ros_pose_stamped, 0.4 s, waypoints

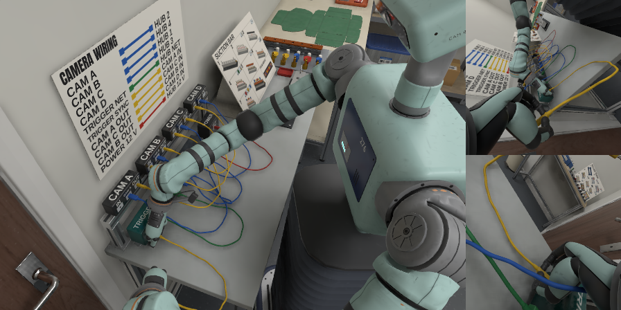R 546 13 20, 14 -21 -97, 32 94 -16, 0, tips 16 31 90, 16 46 92, 6 37 53. L 499 237 178, 36 0 -93, 0 100 0, 0, tips 14 -31 89, 16 -47 91, 5 -37 53. Base. Camera 334 472 829, 0 -70 -72, -100 0 0
right_pose: {position: {x: 0.5460, y: 0.0134, z: 0.0198}, orientation: {x: 0.154, y: 0.980, z: -0.092, w: 0.084}}
right_gripper: {position: 0.0000}
right_thumb: {thumb_x: 0.0160, thumb_y: 0.0308, thumb_z: 0.0902}
right_index: {index_x: 0.0156, index_y: 0.0462, index_z: 0.0917}
right_middle: {middle_x: 0.0058, middle_y: 0.0374, middle_z: 0.0526}
left_pose: {position: {x: 0.4988, y: 0.2367, z: 0.1780}, orientation: {x: -0.001, y: 0.983, z: -0.002, w: 0.185}}
left_gripper: {position: 0.0000}
left_thumb: {thumb_x: 0.0141, thumb_y: -0.0313, thumb_z: 0.0893}
left_index: {index_x: 0.0157, index_y: -0.0466, index_z: 0.0912}
left_middle: {middle_x: 0.0055, middle_y: -0.0373, middle_z: 0.0530}
base: {forward: 0.0000, left: 0.0000, turn_left: 0.000}

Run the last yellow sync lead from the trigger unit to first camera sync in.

right_pose: {position: {x: 0.5468, y: 0.0134, z: 0.0246}, orientation: {x: 0.154, y: 0.980, z: -0.093, w: 0.083}}
right_thumb: {thumb_x: 0.0180, thumb_y: 0.0494, thumb_z: 0.0771}
right_index: {index_x: 0.0198, index_y: 0.0279, index_z: 0.0780}
right_middle: {middle_x: 0.0058, middle_y: 0.0375, middle_z: 0.0525}
left_pose: {position: {x: 0.4990, y: 0.2365, z: 0.1780}, orientation: {x: -0.001, y: 0.983, z: -0.002, w: 0.185}}
left_gripper: {position: 0.0005}
left_thumb: {thumb_x: 0.0174, thumb_y: -0.0493, thumb_z: 0.0781}
left_index: {index_x: 0.0197, index_y: -0.0287, index_z: 0.0780}
left_middle: {middle_x: 0.0055, middle_y: -0.0374, middle_z: 0.0530}
base: {forward: 0.0000, left: 0.0001, turn_left: 0.001}
